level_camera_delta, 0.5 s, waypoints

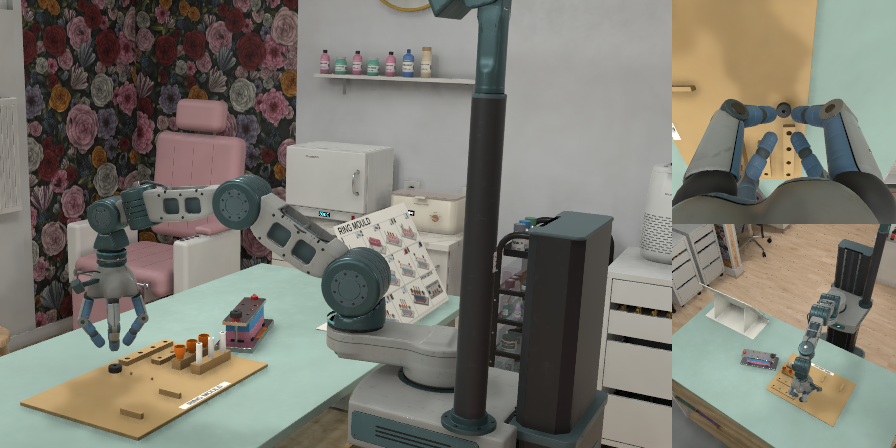R -443 592 1665, 0 100 0, -29 0 96, 34, tips 0 -27 157, 26 0 157, 0 27 157, -26 0 157. Base. Camera 1522, 1 20 98, 100 -3 0

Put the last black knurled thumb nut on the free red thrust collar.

R502556502500499500499t500500500i500500500m500499500r500500500 B500500500
